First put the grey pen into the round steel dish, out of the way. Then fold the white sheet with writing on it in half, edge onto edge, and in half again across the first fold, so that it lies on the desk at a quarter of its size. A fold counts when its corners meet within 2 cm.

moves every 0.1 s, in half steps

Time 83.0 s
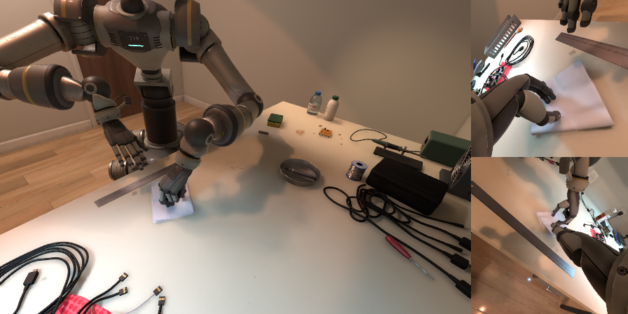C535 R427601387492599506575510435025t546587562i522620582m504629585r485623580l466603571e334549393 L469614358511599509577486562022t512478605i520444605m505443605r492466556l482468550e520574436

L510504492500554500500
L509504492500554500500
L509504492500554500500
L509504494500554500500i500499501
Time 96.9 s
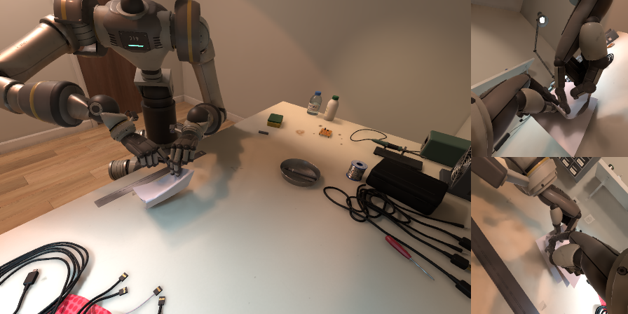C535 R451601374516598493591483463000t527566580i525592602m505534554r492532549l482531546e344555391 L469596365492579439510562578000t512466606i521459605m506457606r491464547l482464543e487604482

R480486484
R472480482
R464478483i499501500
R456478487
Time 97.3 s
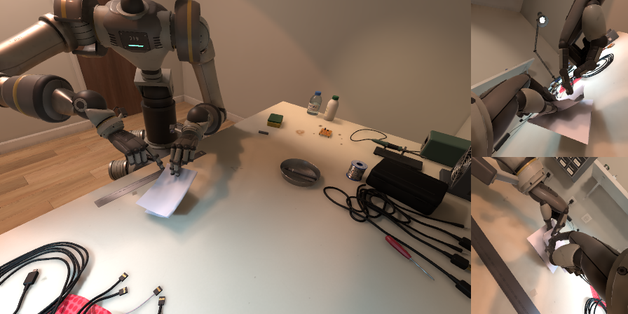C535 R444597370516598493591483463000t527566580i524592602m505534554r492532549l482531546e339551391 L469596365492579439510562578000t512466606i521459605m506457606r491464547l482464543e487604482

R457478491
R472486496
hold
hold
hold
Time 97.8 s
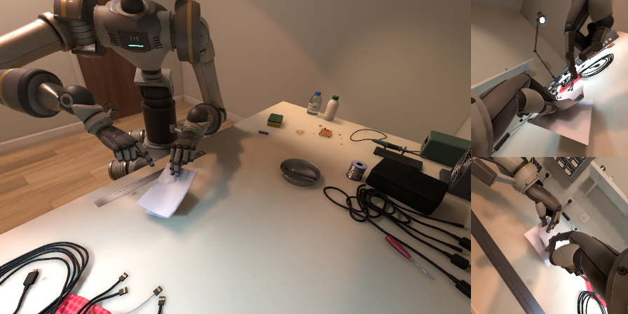C535 R439595369516598493591483463000t527566580i524593602m505534554r492532549l482531546e334548393 L469596365492579439510562578000t512466606i521459605m506457606r491464547l482464543e487604482

hold
hold
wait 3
R480500492503504503500 L501508504
R461504482504508507500 L502518508
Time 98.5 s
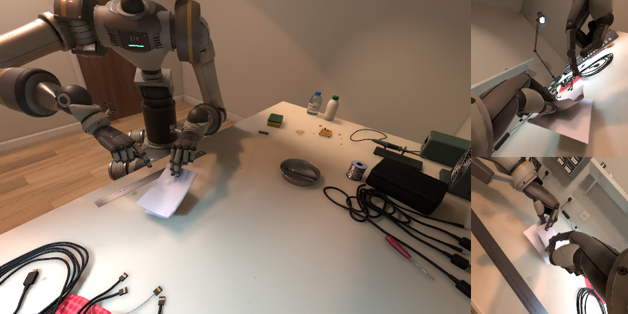C535 R437595368514599494591485461000t527566580i524593602m505534554r492532549l482531546e333547393 L469598366492579439510562578000t512466606i521459605m506457606r491464547l482464543e487604483

R453508461504508507500 L501528512
R455514442504508507500 L501532514
R460516429504510509500e501476494 L502530512t501489497i498503499m499504498r500500501l500501501
R469516423504510509500 L502524508t501492498r500502505l501503503
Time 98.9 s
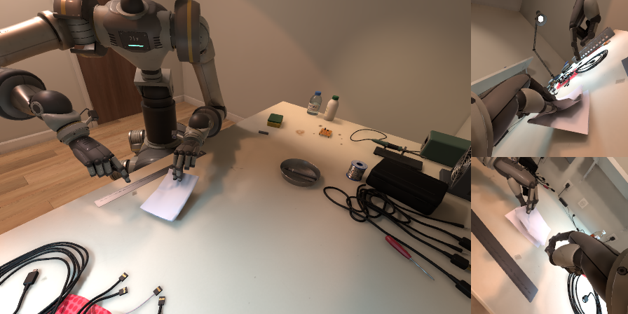C535 R427598355507600496588492454000t527566580i524593602m505534554r492532549l482531546e330543393 L469604368493579439510562578000t512466606i521459605m506457606r491464548l482465543e487603488

R477514421504510509500 L501520506t500500499i499497500m499498499l501502506
R479516423506510507500 L501520506t501496499i499501500m499502499r500502506l500501504
R483514432504508507500 L501518506t501499498i500497500m499499499l500500502
R489510447504508507500e527480482 L501514506t501498498i500499500m500500499l500500501
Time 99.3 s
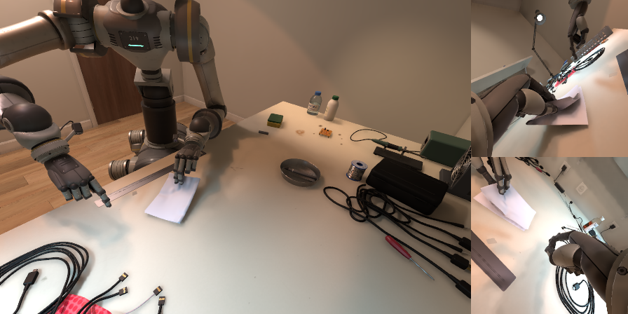C535 R423601340502600499586498448000t527566580i524593602m505534554r492532549l482531546e335541390 L470608370492579439510562578000t512466605i520457606m505456606r491466554l482467548e487603490

R494504471501506506500e519478486 L499510506t501502497i500495500m500496499r500500502l500500501
L501506506t501500497i499498499m500499499
L500502510t500503498i499495499m500496500l500500501
L501502514t500504501i500497500m500497500
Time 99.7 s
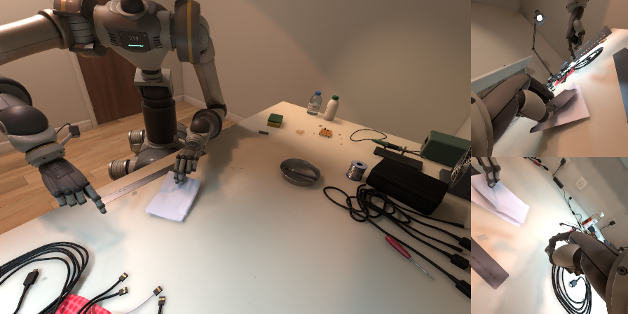C535 R422601338500600500585500447000t527566580i524593602m505534554r492532549l482531546e337539389 L470609372492579439510562578002t513467602i519453605m505453605r491466556l482467549e487602492

L502498520t499507502i500494501m500494501l501500501
L503494526
R500500500 L504486530t500507501i500494500m500493500
L505476532t500502501i500499500m500498500
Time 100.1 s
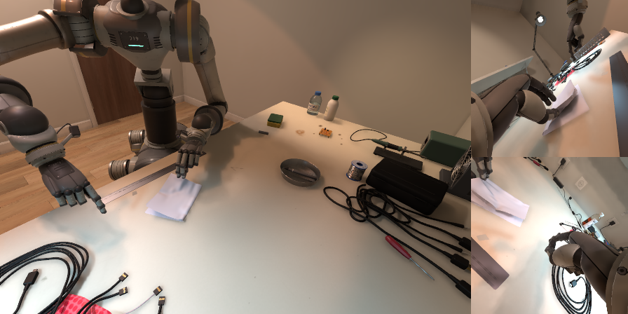C535 R422601338500600500585500447000t527566580i524593602m505534554r492532549l482531546e337539389 L470607377492579439510562578015t512474604i519447605m505447605r491466556l482467550e488601497

L505466532t500504500i500497500m500496500
L504462528t500506500i500494500m500495500
L501474516t500509500i500491500m500491500
Lt500511500i500489500m500489500
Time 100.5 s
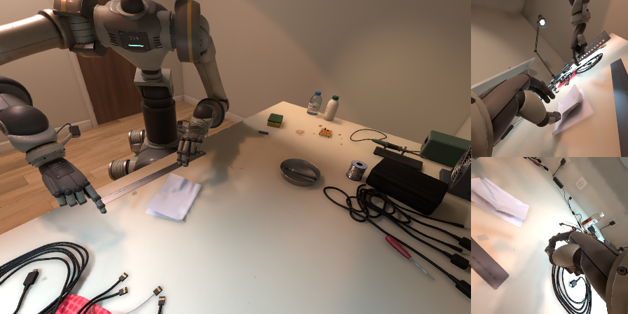C535 R422601338500600500585500447000t527566580i524593602m505534554r492532549l482531546e337539389 L471600382492579439510562578029t512481605i520440606m505440605r491466556l482467550e490599502

Lt500509500i500491500m500491500
hold
hold
hold
L503498495514502497500t500494500i500504500m500504500
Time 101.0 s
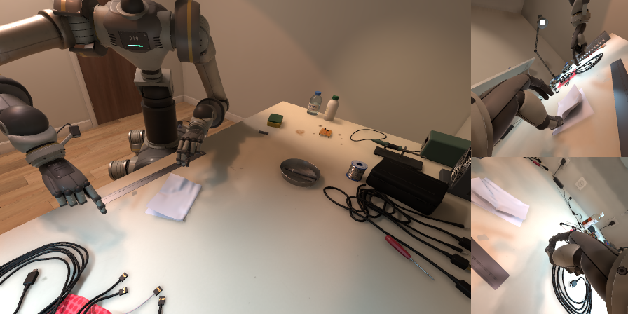C535 R423601338500600500585500447000t527566580i524593602m505534554r492532549l482531546e337539389 L471601382492579439510562578043t512488605i520433605m505433605r491466556l482467550e489599502

L507496492530504496500i500507500m500507500
L508498490536504494500i500510500m500507500
L510504490536504494500t500495500i500505500m500505500
L510506490535504493500t500496500i500505500m500505500
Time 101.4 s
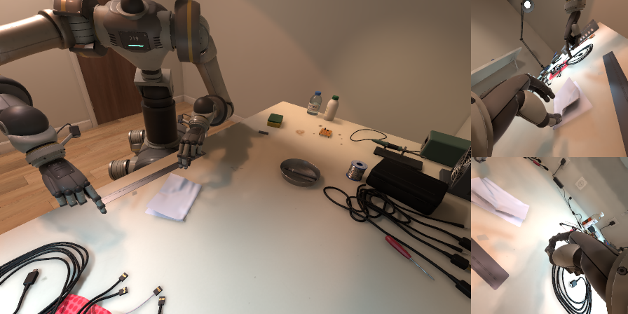C535 R422601338500600499585500447000t527566580i524593602m505534554r492532549l482531546e337539389 L473601381494591459515541590029t512482605i520441606m505440605r491466556l482467550e497600490

L510508492535504493500t500496500
L510510490536506494500t500497499i500504499m500502499r500500499
L510510490536506494500t500499500i500501500m500501500r501500500
L510510490536504494500t500499500
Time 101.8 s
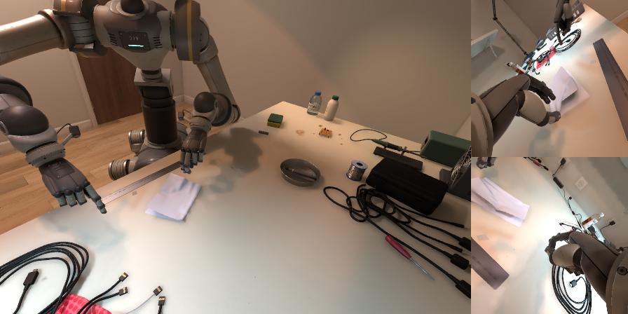C535 R423601338500600499585500447000t527566580i524593602m505534554r492532549l482531546e337539389 L475603379498599484520516597022t513478604i520445605m505443605r491466555l482467550e503598475

L510510490535504493500
L508508490535504493500i500499500
L507508492534504495500r499500500
L503518495522502497500
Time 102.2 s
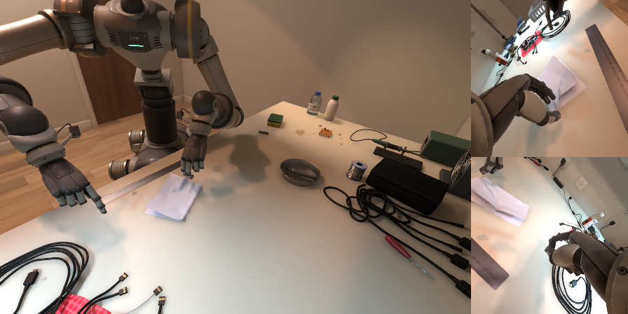C535 R423601338500600499585500447000t527566580i524593602m505534554r492532549l482531546e337539389 L477605378502599510522489597022t513478605i520443605m505443605r492466556l482467550e506595461

L503530497
L502534500
L502532500
L500528500
